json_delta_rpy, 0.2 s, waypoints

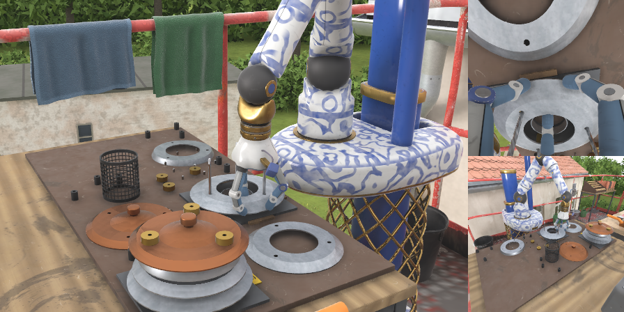R 394 195 850, -2 -6 -100, 76 -65 2, 57, tips 0 -32 146, 33 15 145, -35 23 147. Base. Camera 955 1092 1361, -46 -81 -36, -87 50 0

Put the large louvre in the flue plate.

{"arm": {"position": {"x": 0.0, "y": 0.1, "z": 0.7}, "rotation": {"roll": -0.2, "pitch": 0.0, "yaw": 0.0}, "grip": 0.57, "thumb": {"thumb_x": 0.0, "thumb_y": -17.2, "thumb_z": 1.0}, "index": {"index_x": 10.7, "index_y": 9.9, "index_z": 1.6}, "middle": {"middle_x": -8.5, "middle_y": 1.4, "middle_z": 0.0}}, "base": {"forward": 0.0, "left": -0.1, "turn_left": 0.0}}
